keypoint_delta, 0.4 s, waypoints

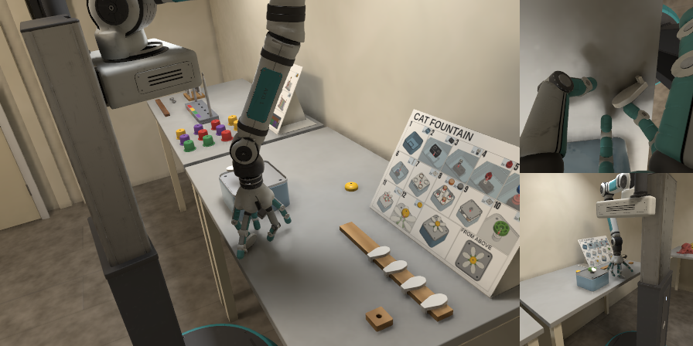R -92 651 937, 0 100 0, -75 0 66, 53, tips 0 -34 147, 112 -36 130, 20 28 147, -20 28 147, -86 -28 147. Base. Camera 686, -6 45 89, 99 14 0

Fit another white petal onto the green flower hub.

R511499491497500503504500497t500500500i500500500m500500500r500500500l500500500 B500500500
